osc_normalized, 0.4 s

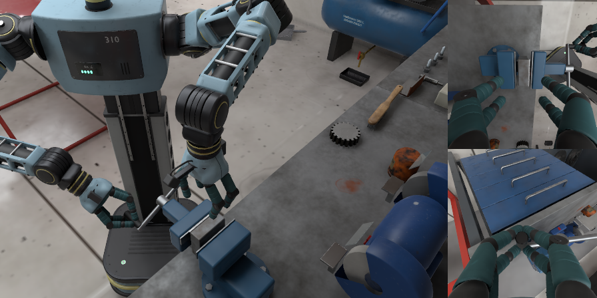R 434 75 963, 21 74 -64, -61 61 50, 0, tips 19 -5 131, 19 6 130, -19 8 130, -19 -11 131. L 528 270 1152, 0 0 -100, -71 -71 0, 57, tips 19 37 131, 19 -36 131, -19 -36 131, -19 36 131. Camera 1017 293 1748, -72 2 -69, 2 100 0

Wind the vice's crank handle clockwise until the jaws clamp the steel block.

[-0.346, 0.352, -0.160, 0.005, -0.001, -0.004, 0.99, 0.000, 0.012, -0.008, 0.000, -0.012, -0.013, 0.000, -0.004, 0.000, 0.000, 0.009, -0.007, -0.001, 0.002, 0.000, 0.000, 0.000, 0.000, -0.03, 0.000, 0.000, 0.000, 0.000, 0.000, 0.000, 0.000, 0.000, 0.000, 0.000, 0.000, 0.000]
